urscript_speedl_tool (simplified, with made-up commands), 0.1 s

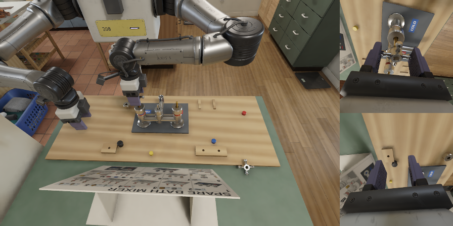R -337 475 356, 0 100 0, -4 0 100, 46. L -145 445 440, 0 100 0, 5 0 100, 55. Base. Camera 1485, -4 78 62, 100 5 0

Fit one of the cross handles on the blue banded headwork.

right: speedl(in_tool([0.000, 0.000, 0.000, 0.00, 0.00, 0.00]), a=5)
right: rq_move(131)
left: speedl(in_tool([0.001, -0.003, 0.005, 0.00, 0.00, 0.00]), a=5)
left: rq_move(118)
set_base([0.000, 0.000, 0.00])
